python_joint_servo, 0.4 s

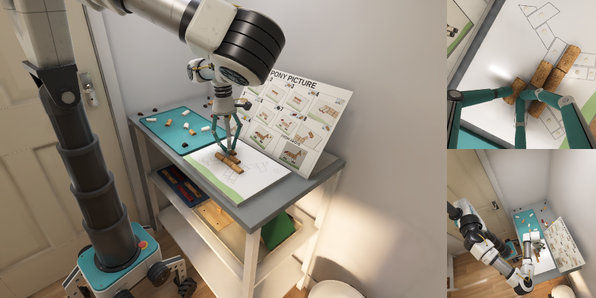R joints 46 63 -86 124 50 -79 -106, 385 -298 33, -1 -11 -99, -99 12 -1, 8, tips 0 -23 197, 4 1 200, -4 0 200. Torso joints 545. Base. Camera -180 -805 532, 61 57 -55, 68 -73 0
arm.servo_j([0.805, 1.098, -1.508, 2.164, 0.876, -1.382, -1.849])
arm.gripper.move(0.008)
arm.move_thumb(0.000, -0.023, 0.197)
arm.move_index(0.004, 0.001, 0.200)
arm.move_middle(-0.004, 0.000, 0.200)
torso.move(0.545)
base.move(0.000, 0.000, 0.000)

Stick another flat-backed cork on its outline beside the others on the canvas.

arm.servo_j([0.801, 1.093, -1.513, 2.154, 0.881, -1.377, -1.855])
arm.gripper.move(0.019)
arm.move_thumb(0.000, -0.033, 0.199)
arm.move_index(0.007, 0.004, 0.199)
arm.move_middle(-0.008, 0.004, 0.199)
